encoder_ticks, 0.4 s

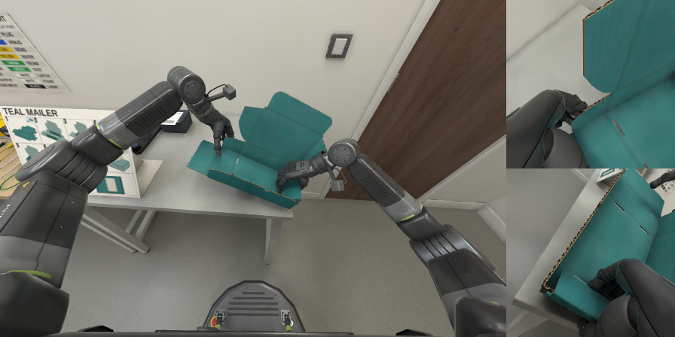R joints 43 40 -40 104 80 -77 -36, 439 -128 884, 1 5 -100, 19 98 5, 20, tips 14 30 123, 21 66 124, 5 64 123, -12 71 121, -27 76 109. L joints 82 31 -66 85 77 -87 39, 528 99 1004, -37 -11 -92, -90 28 33, 84, tips 15 3 124, 20 -96 125, 4 -97 125, -13 -97 122, -28 -97 106. Torso joints 295. Base. Camera 92 0 1384, 67 1 -75, 1 -100 0
2535,2499,1597,3229,2955,1178,1640,20,14,30,123,21,66,124,5,64,123,-12,71,121,-27,76,109,2977,2399,1298,3015,2929,1062,2495,84,15,3,124,20,-96,125,4,-97,125,-13,-97,122,-28,-97,106,295,0,0,2048

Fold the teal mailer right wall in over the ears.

2534,2499,1598,3230,2955,1179,1640,5,17,52,115,20,54,121,5,60,122,-12,65,120,-27,70,109,2977,2399,1298,3014,2929,1062,2494,84,15,3,124,20,-97,125,4,-97,125,-13,-97,122,-28,-98,106,295,0,0,2048
